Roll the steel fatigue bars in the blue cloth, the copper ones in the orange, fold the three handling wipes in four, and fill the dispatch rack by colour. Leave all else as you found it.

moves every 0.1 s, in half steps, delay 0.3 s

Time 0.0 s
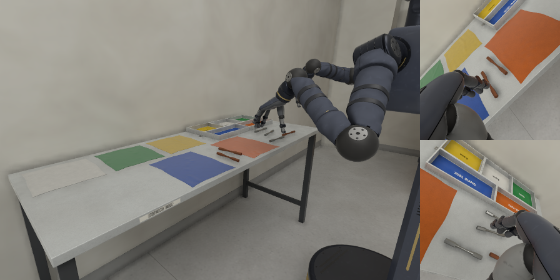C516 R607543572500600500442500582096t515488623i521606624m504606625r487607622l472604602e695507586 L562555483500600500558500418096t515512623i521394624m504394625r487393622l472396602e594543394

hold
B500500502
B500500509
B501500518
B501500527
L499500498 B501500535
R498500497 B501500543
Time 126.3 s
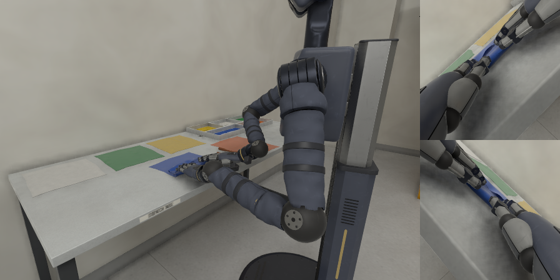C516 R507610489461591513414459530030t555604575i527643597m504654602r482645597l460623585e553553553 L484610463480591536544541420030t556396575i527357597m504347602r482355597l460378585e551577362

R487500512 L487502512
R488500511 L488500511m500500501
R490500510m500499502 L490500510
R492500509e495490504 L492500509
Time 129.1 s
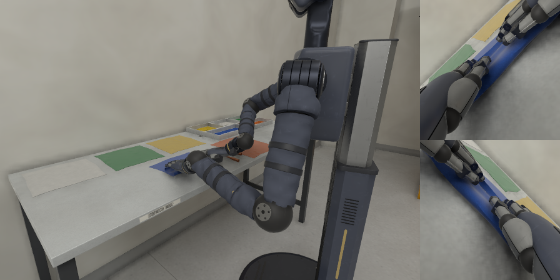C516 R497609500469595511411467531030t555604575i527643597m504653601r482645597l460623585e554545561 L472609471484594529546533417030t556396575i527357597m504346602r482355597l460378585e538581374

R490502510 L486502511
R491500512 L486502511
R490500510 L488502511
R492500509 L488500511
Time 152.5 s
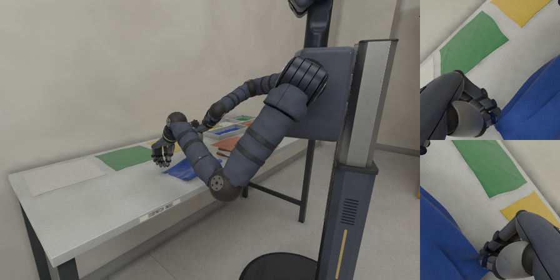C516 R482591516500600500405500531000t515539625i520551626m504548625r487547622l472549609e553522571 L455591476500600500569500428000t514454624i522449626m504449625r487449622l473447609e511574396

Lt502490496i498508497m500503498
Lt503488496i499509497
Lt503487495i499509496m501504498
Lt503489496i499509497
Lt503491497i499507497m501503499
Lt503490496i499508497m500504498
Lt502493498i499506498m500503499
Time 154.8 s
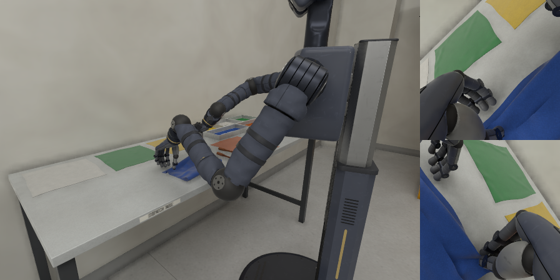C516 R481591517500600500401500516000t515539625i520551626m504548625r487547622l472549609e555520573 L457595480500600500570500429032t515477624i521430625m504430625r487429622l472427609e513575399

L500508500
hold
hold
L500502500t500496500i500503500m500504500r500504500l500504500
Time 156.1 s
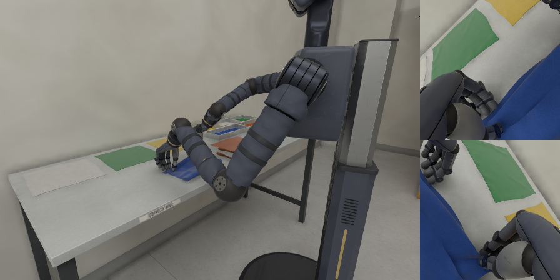C516 R481591517500600500401500516000t515539625i520551626m504548625r487547622l472549609e555520573 L458597480500600500570500429018t515471625i521437625m504439626r487439622l473436609e514576398

Lt500493499i500505500m500506499r500506499l500505500
Lt500492499i500505500m500506499r500506500l500505500
Lt500492499i500505500m500506499l500505500
Li500506500l500505500
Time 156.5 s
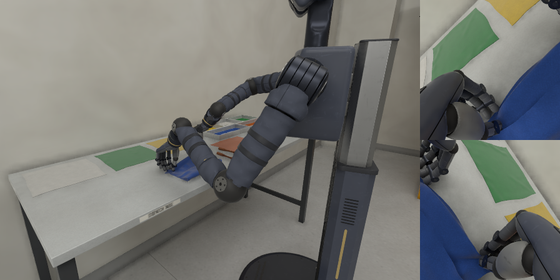C516 R481591517500600500401500516000t515539625i520551626m504548625r487547622l472549609e555520573 L458597480500600500570500429008t515467625i521443625m504446626r487447622l472443609e514576398

Lt500493499i500506499m500503500
Li500503499m500501499
Lt501489496i499505498m501504498
Lt502482493i499507497m501506497
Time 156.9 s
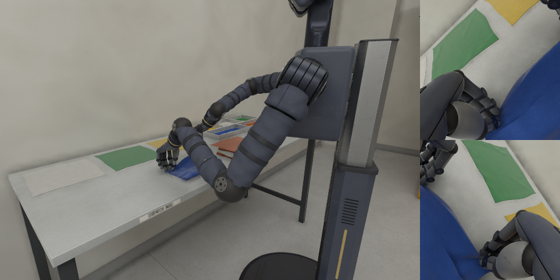C516 R481591517500600500401500516000t515539625i520551626m504548625r487547622l472549609e555520573 L458597480500600500570500429000t515462625i521448626m504451626r487452622l472449609e514576398

Lt502478492i499508497m501508497
hold
L499504498
Lt502479492
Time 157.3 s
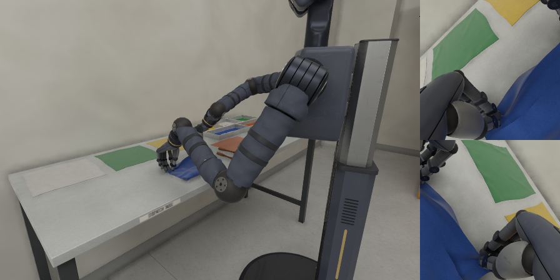C516 R481591517500600500401500516000t515539625i520551626m504548625r487547622l472549609e555520573 L458597480500600500570500429000t515461625i521454624m504451626r487453622l472451609e514576398

hold
hold
hold
L499500498
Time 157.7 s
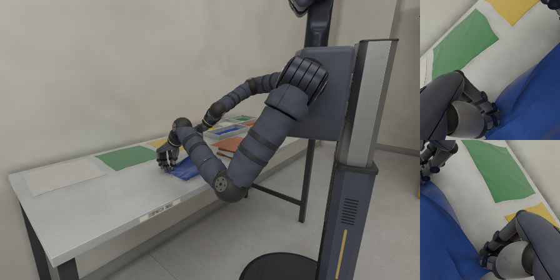C516 R481591517500600500401500516000t515539625i520551626m504548625r487547622l472549609e555520573 L458597480500600500570500429000t515460625i521453625m504451626r487453622l472451609e514576398

L499494498
L497488500t502479492
L498484501
L500482500
L500482500
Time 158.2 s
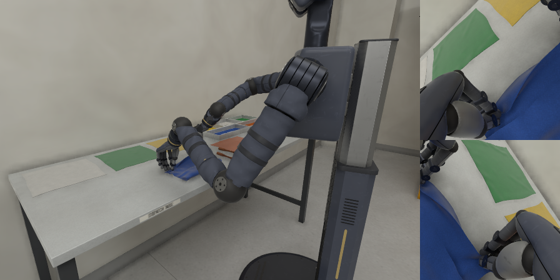C516 R481591517500600500401500516000t515539625i520551626m504548625r487547622l472549609e555520573 L458596479500600500570500429000t515460625i521453625m504451627r487453622l472451609e514576398

L500484500
L500488500
Li498509496
L500498500
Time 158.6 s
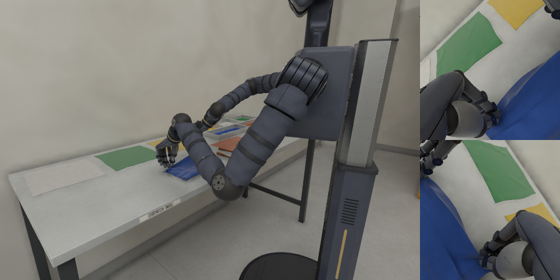C516 R481591517500600500401500516000t515539625i520551626m504548625r487547622l472549609e555520573 L458593479500600500570500429000t513457624i522452625m504453626r487453622l472451609e512575399

Lt501499500i500499500m500497499r500497500l500498500
Ll500496500
Lt501497499
Lt502489496i499506498m500502499
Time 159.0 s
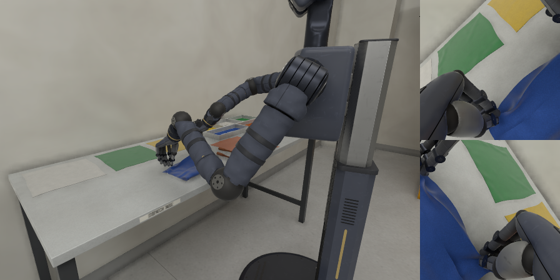C516 R481591517500600500401500516000t515539625i520551626m504548625r487547622l472549609e555520573 L458591479500600500570500429000t514457624i520450625m504453626r487453622l472451609e512575399

Lt502486495i499508497
Lm500503498
Lt502490496i499507497m500502498
Lt502491497
Lt502488496i499508497m501503499
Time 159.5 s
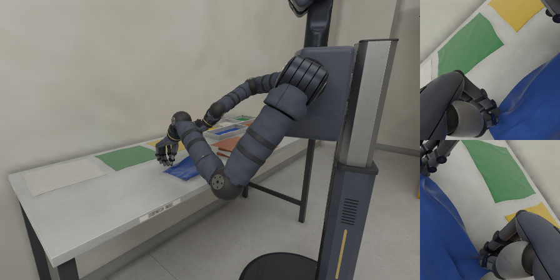C516 R481591517500600500401500516000t515539625i520551626m504548625r487547622l472549609e555520573 L458591479500600500570500429000t514456624i521449626m504450625r487450622l472447609e512575399

Lt503485495i499509497m501504499
Lt503486495
Lt502492497i499506498m500503499
Lt502496498i499505498m500502499
hold
Lt502493498i500506498
Lt502488496i499508497m500503498
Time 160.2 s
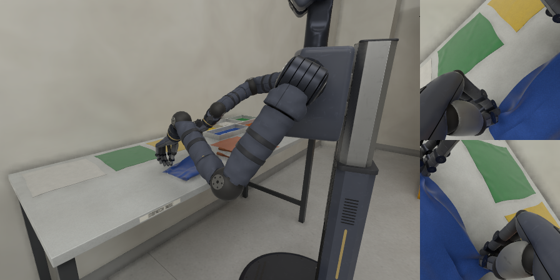C516 R481591517500600500401500516000t515539625i520551626m504548625r487547622l472549609e555520573 L458591479500600500570500429000t514455624i521448626m504450626r487450622l472447609e512575399

Li499508497
Lt502491497i499506498m500502499
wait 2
Lt502493498i500506498
Lt502494498i499505498
Li499505498m501502499
hold
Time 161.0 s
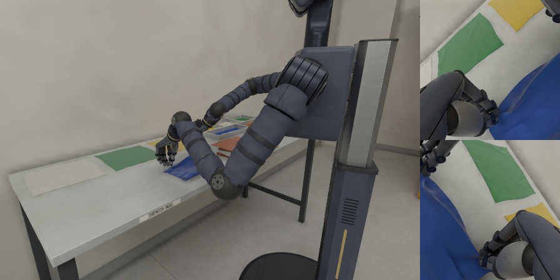C516 R481591517500600500401500516000t515539625i520551626m504548625r487547622l472549609e555520573 L458592479500600500570500429000t514456624i521448626m504450625r487450622l472447609e512575399

Lt502491497i499506498
Lt502490496i499507497m500503498
hold
Li500507497
Lt503487495i500509497
Lt503485494i499510496m501504498
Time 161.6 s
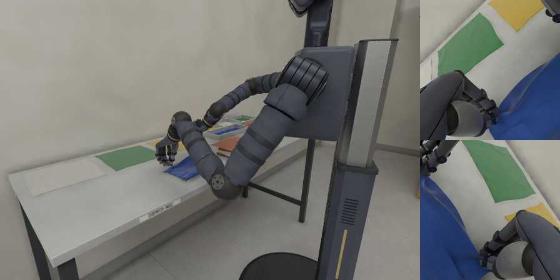C516 R481591517500600500401500516000t515539625i520551626m504548625r487547622l472549609e555520573 L458591479500600500570500429000t514456624i521448626m504450625r487450622l472447609e512575399

hold
Lt502488496i499509497
Lm500503499r500499500
R502494499 L500496500t502497498i500501499m499497500r500493501l499494501
R503490498 L501494502t501515501i500488501m499484501r500482501l499486501
R504486495 L500492503t501526501i500477500m500479502r500480500l501481501
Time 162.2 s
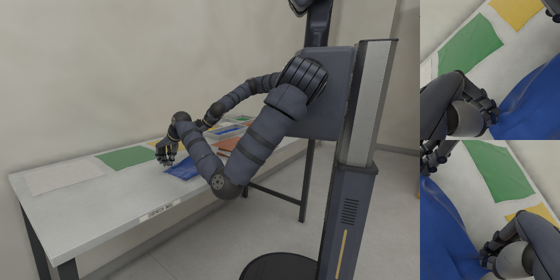C516 R481591517500600500401500516000t515539625i520551626m504548625r487547622l472549609e555520573 L458592479500600500570500429000t514455624i521448626m505450625r487450622l472447609e512575399

R504482495500502500500 L500490503t501526501i500480500m500479500r500480499l501484500
R504480495 L500490500i499486499r500489499
R502480493500502500500 L500490500i499494499l501493499
R504482492500504500500 L501490502
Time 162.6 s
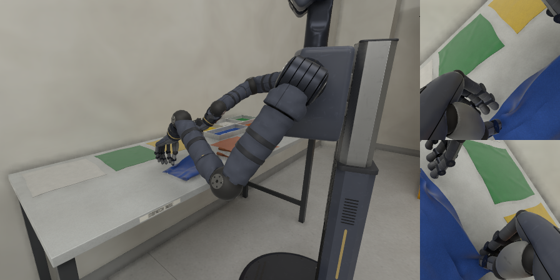C516 R482589516500600500401500516000t515539625i520551626m504548625r487547622l472549609e556519573 L458590480500600500570500429024t515472625i522433627m504433627r487432622l472431610e511575399

R504482492 L500488503m500499500
R504484495 L500490503
R502488496 L500492500
R503494498
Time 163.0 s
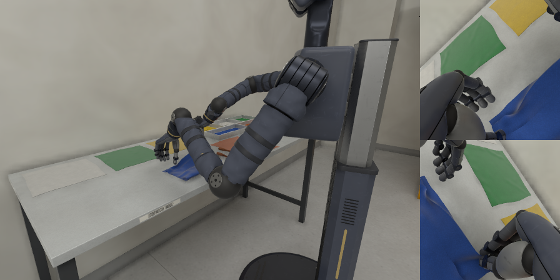C516 R483585514500600500402500519000t515539625i520551626m504548625r487547622l472549609e555518573 L458588480500600500570500429043t515482624i521424625m504424625r487424622l473422610e511574400

R502496499
hold
hold
hold
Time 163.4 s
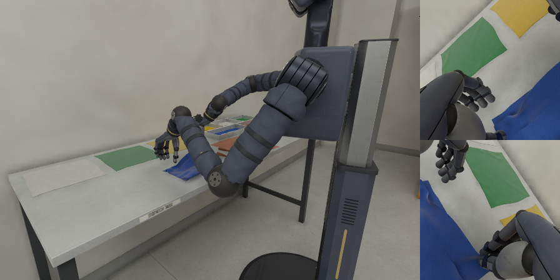C516 R483582514500600500402500519000t515539625i520551626m504548625r487547622l472549609e555517573 L458587480500600500570500429044t515483624i521424625m504424625r487424622l473422609e510574400

hold
L508500511500502500500t500497500i500503500m500503500r500503500l500501500
L515502524500506500500t500496500i500502500m500501500l500503500
R500500500 L520502530500510500500t501490498i500505499m500503499
L520502530500510500500t500497500i500502500m500501500
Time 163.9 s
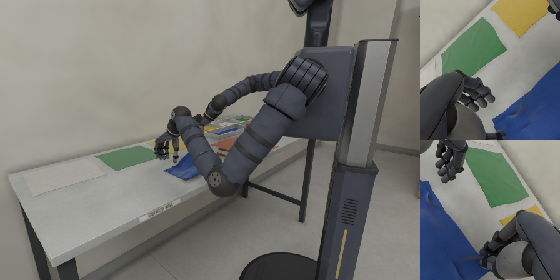C516 R483582514500600500402500519000t515539625i520551626m504548625r487547622l472549609e555516573 L458587480500600500570500429044t515483624i521424625m504424625r487424622l473422609e510574400

L517504527500508500500t500501500i500501500
L514506519i500499501
L508512511502502499500i500499500
L504520505
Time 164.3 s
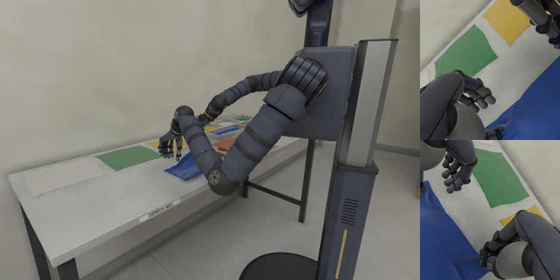C516 R483582514500600500402500519000t515539625i520551626m504548625r487547622l472549609e555517573 L461587486500600500566500425033t516475623i521428625m504426625r487426622l473424609e510574404

L502524503t500501500
L501524502
L500520500
R500500500500502500500 L500516500
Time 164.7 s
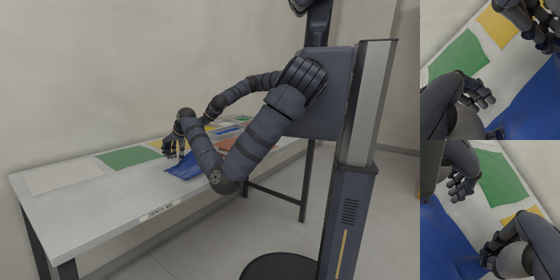C516 R483582514500600500402500519000t515539625i520551626m504548625r487547622l472549609e555517573 L463590489500600500564500423037t515479624i521427625m504426625r487426622l473424609e511574405

L502514499
L502512499
L500510500
L500510500
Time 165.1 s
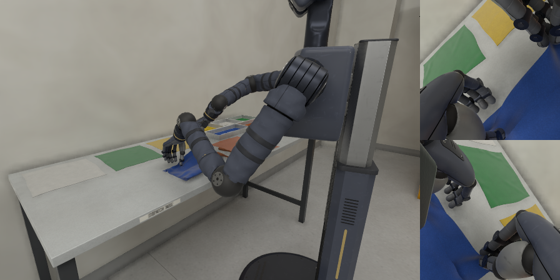C516 R483582514500600500402500519000t515539625i520551626m504548625r487547622l472549609e555517573 L463594489500600500564500423038t515480624i521427625m504426625r487426622l473424609e513575404

hold
hold
hold
hold
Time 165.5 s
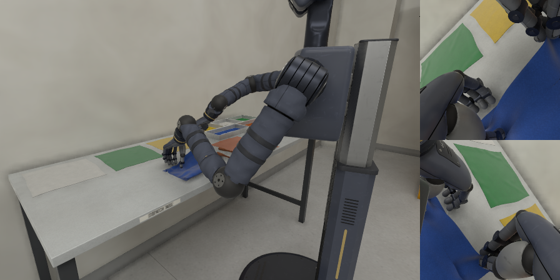C516 R483582514500600500402500520000t515539625i520551626m504548625r487547622l472549609e555517573 L464597489500600500564500423038t515480624i521427625m504426625r487426622l473424609e514576404

Lt500496500i500504500m500505500r500505500l500504500
hold
L502500499t500496500i500504500m500505500r500506500l500504500
Lt500496500i500505500m500505500r500506500l500504500
Lm500505500r500506500l500505500
Lt500496500i500505500m500505500r500506500l500505500
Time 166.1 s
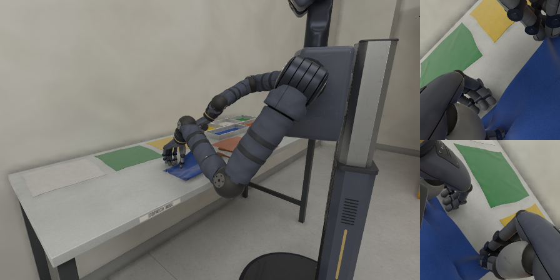C516 R483582514500600500402500520000t515539625i520551626m504548625r487547622l472549609e555517573 L464597489500600500564500423032t515477624i521430625m504430625r487430622l473427609e514576404

Lt500496500i500505500m500505500r500506500l500505500
Lt500496500i500505500m500505500r500506500l500506500
Lt500496500i500505500m500505500r500506500l500506500
Lt500496500i500505500m500506500r500506500l500506500
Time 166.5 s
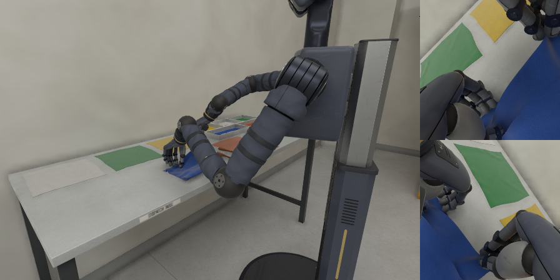C516 R483582514500600500402500520000t515539625i520551626m504548625r487547622l472549609e555517573 L464597489500600500564500423023t515473624i521435625m504436625r487437622l473433610e514576404

Lt500496500i500505500m500506500r500506500l500506500
Lt500496500i500505500m500506500r500506500l500506500
L502498499t500496500i500505500m500506500r500506500l500506500
Lt500495500i500505500m500506500r500505499l500506500
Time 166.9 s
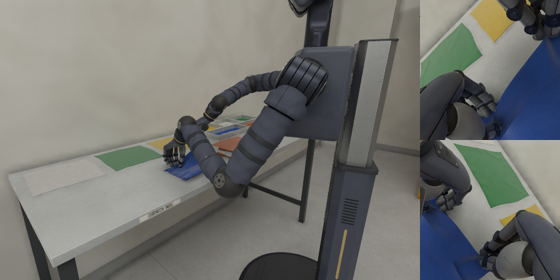C516 R483582514500600500402500520000t515539625i520551626m504548625r487547622l472549609e555517573 L464597489500600500564500423012t515469624i521441625m504442626r487444622l472440610e514576404

L500500497t500495500i500506500m500506500l500506500
L500502497t500495500i500506499
L502500499t499494500i500505499
L502500499t500493500
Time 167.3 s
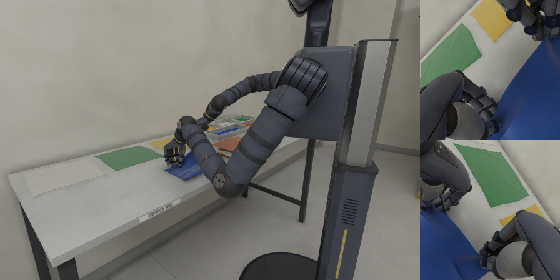C516 R483582514500600500402500520000t515539625i520551626m504548625r487547622l472549609e555517573 L464597489500600500564500423001t515464624i521447626m504450626r487452622l472447610e514576403

Lt500493498i500505499m501503499
Lt501486495i499509497m501505497
Lt501479492i499512495m501506496
Lt501478491i498512495m500506496
